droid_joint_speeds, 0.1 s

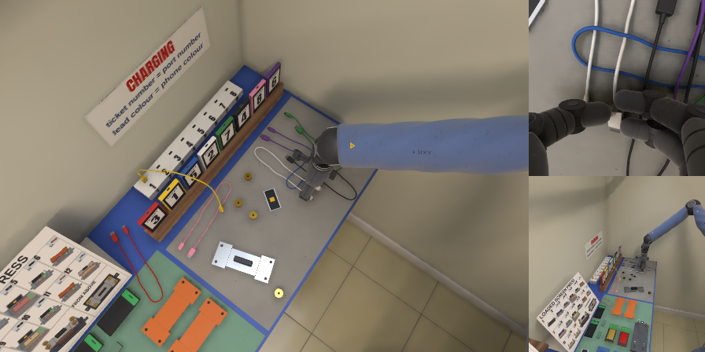R joints 26 127 -75 104 -41 22 -144, 196 -938 842, 0 0 -100, -69 -72 0, 5, tips 0 -17 159, 15 7 160, -15 14 160. Torso joints 596. Base. Camera 427 -610 1880, -8 -35 -94, -98 19 1

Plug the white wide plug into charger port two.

[-0.03, 0.10, 0.08, 0.00, -0.05, 0.11, -0.02, 1.00, 0.000, 0.010, -0.008, 0.000, 0.000, 0.000, 0.000, -0.010, 0.000, 0.000, 0.000, 0.000, 0.00]
